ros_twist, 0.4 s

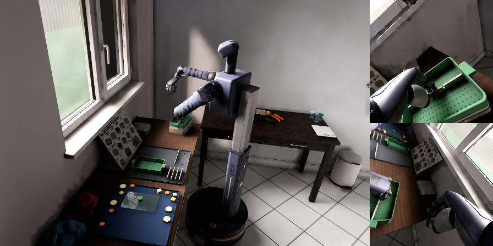R 681 -166 289, 0 0 -100, 22 98 0, 14, tips 15 32 125, 21 61 125, 4 61 126, -12 62 122, -28 63 109. L 511 -92 96, 10 2 -99, -95 -30 -11, 0, tips 15 -40 124, 23 -53 126, 6 -54 124, -10 -40 59, -20 -38 54. Base. Camera -734 1555 1119, 53 -72 -45, -79 -61 5

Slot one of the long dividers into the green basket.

right_twist: {linear: {x: 0.000, y: 0.000, z: 0.000}, angular: {x: 0.00, y: 0.00, z: 0.00}}
right_gripper: {position: 0.013}
right_thumb: {thumb_x: 0.000, thumb_y: 0.000, thumb_z: 0.000}
right_index: {index_x: 0.000, index_y: 0.000, index_z: 0.000}
right_middle: {middle_x: 0.000, middle_y: 0.000, middle_z: 0.000}
right_ring: {ring_x: 0.000, ring_y: 0.000, ring_z: 0.000}
right_little: {little_x: 0.000, little_y: 0.000, little_z: 0.000}
left_twist: {linear: {x: 0.000, y: 0.000, z: 0.000}, angular: {x: 0.00, y: 0.00, z: 0.00}}
left_gripper: {position: 0.003}
left_thumb: {thumb_x: -0.006, thumb_y: 0.053, thumb_z: 0.018}
left_index: {index_x: 0.005, index_y: -0.031, index_z: 0.010}
left_middle: {middle_x: 0.001, middle_y: -0.023, middle_z: 0.008}
left_ring: {ring_x: 0.000, ring_y: 0.000, ring_z: 0.000}
left_little: {little_x: 0.000, little_y: 0.000, little_z: 0.000}
cmd_vel: {linear: {x: 0.000, y: 0.000}, angular: {z: 0.000}}
